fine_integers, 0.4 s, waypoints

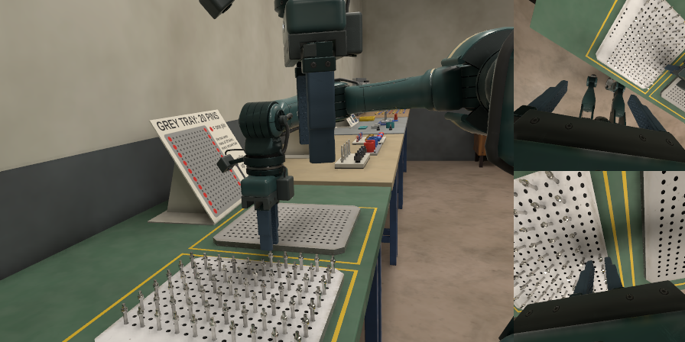R 455 -149 62, 0 0 -100, -33 -94 0, 20. L 397 126 268, 0 0 -100, 0 -100 0, 110. Base. Camera 436 520 319, 5 -98 -19, -100 -4 -7
45473,-14902,6198,30940,-5226,34,2039,39720,12572,26846,31411,18,12,11000,0,0,0

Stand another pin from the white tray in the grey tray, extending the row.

45489,-15010,3835,30942,-5218,32,1539,39725,12579,26844,31410,21,10,11000,-2,1,0
